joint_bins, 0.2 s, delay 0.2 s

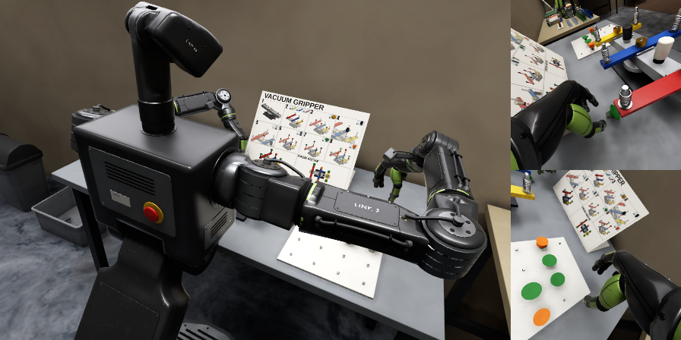R joints 72 89 -65 98 108 -64 -30, 434 -443 149, 0 0 -100, 82 58 0, 54, tips 15 12 124, 24 81 125, 7 82 125, -10 40 66, -22 39 59. L joints 73 25 -68 59 110 -91 -54, 504 102 60, -34 2 -94, 5 100 1, 19, tips 15 -23 124, 16 -70 125, 6 -44 74, -10 -40 66, -22 -39 60. Torso joints 411. Base. Camera -410 -411 660, 77 35 -53, 45 -89 6

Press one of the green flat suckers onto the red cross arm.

128 128 128 128 128 128 128 144 128 128 128 128 128 128 128 128 128 128 128 128 128 128 128 127 129 128 129 128 128 128 49 128 128 128 128 128 128 128 128 128 128 128 128 128 128 128 128 128 128 128
